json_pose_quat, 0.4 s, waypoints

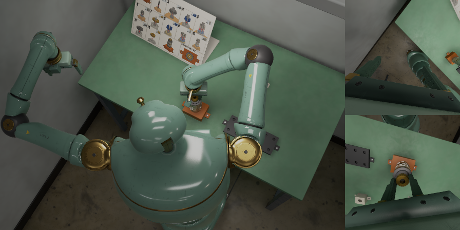R 362 -77 1014, 0 0 -100, 6 100 0, 33. L 393 419 1250, 0 0 -100, 0 -100 0, 110. Base. Camera -265 -117 2548, 34 8 -94, 0 -100 -9
{"right": {"position": [0.362, -0.077, 1.014], "rotation": [0.001, -0.030, -1.000, 0.001], "gripper": 0.033}, "left": {"position": [0.393, 0.419, 1.250], "rotation": [0.000, 1.000, 0.000, 0.000], "gripper": 0.110}, "base": [0.000, 0.000, 0.000]}

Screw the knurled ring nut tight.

{"right": {"position": [0.363, -0.078, 1.011], "rotation": [-0.002, -0.418, -0.909, 0.000], "gripper": 0.023}, "left": {"position": [0.394, 0.419, 1.250]}, "base": [0.000, 0.000, 0.001]}
